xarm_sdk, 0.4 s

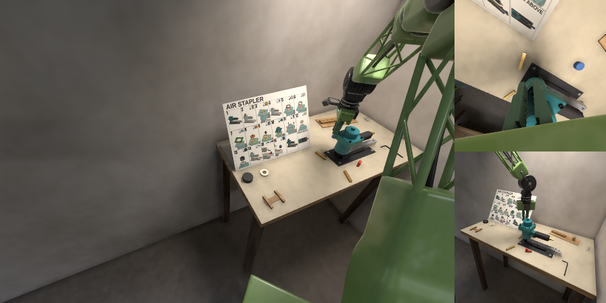R 825 57 134, 0 -1 -100, 100 3 0, 13. Base. Head 23 45. Camera 15 227 692, 65 28 -71, 40 -92 0
arm.set_servo_cartesian([824.9, 57.3, 133.6, -180.0, 0.4, 91.7])
arm.set_gripper_position(104)
base.move(0.0, 0.0, 0.0)
head.move(23.3, 44.9)

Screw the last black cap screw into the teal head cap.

arm.set_servo_cartesian([821.0, 47.7, 133.4, -180.0, 0.3, 91.7])
base.move(0.1, 0.0, 0.0)
